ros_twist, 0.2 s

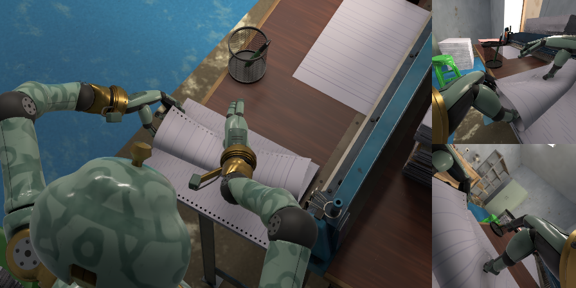R 498 103 57, 41 22 -89, 78 42 46, 81, tips 14 -6 103, 18 89 104, 3 90 105. L 447 219 32, -8 -72 -69, -99 10 0, 32, tips 13 -9 104, 13 -70 105, 5 -37 62. Camera -34 -206 1309, 35 23 -91, 54 -84 -1

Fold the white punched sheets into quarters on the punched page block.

right_twist: {linear: {x: 0.000, y: 0.000, z: 0.000}, angular: {x: 0.00, y: 0.00, z: 0.00}}
right_gripper: {position: 0.081}
right_thumb: {thumb_x: 0.000, thumb_y: 0.000, thumb_z: 0.000}
right_index: {index_x: 0.000, index_y: 0.000, index_z: 0.000}
right_middle: {middle_x: 0.000, middle_y: 0.000, middle_z: 0.000}
left_twist: {linear: {x: 0.003, y: -0.001, z: 0.009}, angular: {x: -0.02, y: 0.00, z: 0.00}}
left_gripper: {position: 0.036}
left_thumb: {thumb_x: -0.005, thumb_y: 0.002, thumb_z: -0.002}
left_index: {index_x: 0.000, index_y: 0.000, index_z: 0.000}
left_middle: {middle_x: 0.000, middle_y: 0.000, middle_z: 0.000}
